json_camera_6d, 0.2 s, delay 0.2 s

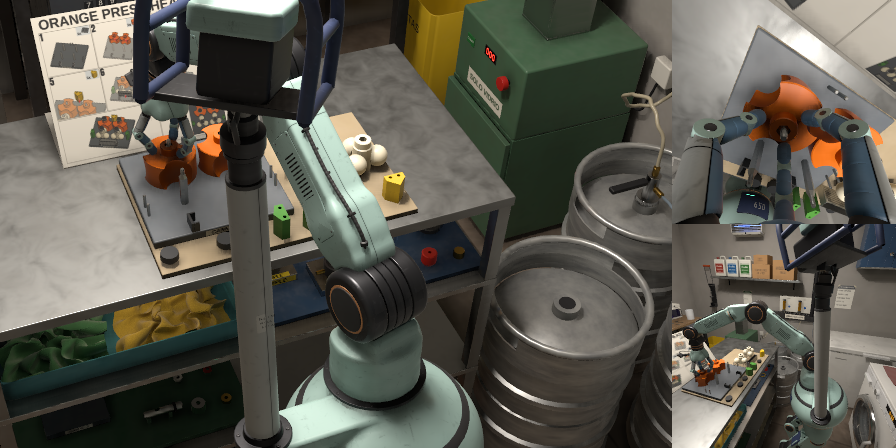R -323 -154 2094, -6 72 70, 92 -24 32, 46, tips 0 -32 146, 26 16 147, -26 15 146. Base. Camera 1444, 4 -73 -69
{"arm": {"position": [-0.323, -0.154, 2.094], "rotation": [-0.395, -0.657, 0.642, 0.917, -0.239, 0.320], "gripper": 0.046, "thumb": [0.000, -0.032, 0.146], "index": [0.026, 0.016, 0.147], "middle": [-0.026, 0.015, 0.146]}, "base": [0.000, 0.000, 0.000]}

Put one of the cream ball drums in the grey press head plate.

{"arm": {"position": [-0.322, -0.163, 2.085], "rotation": [-0.395, -0.657, 0.642, 0.917, -0.239, 0.320], "gripper": 0.047, "thumb": [0.000, -0.032, 0.146], "index": [0.027, 0.016, 0.146], "middle": [-0.028, 0.016, 0.146]}, "base": [0.000, 0.000, 0.000]}
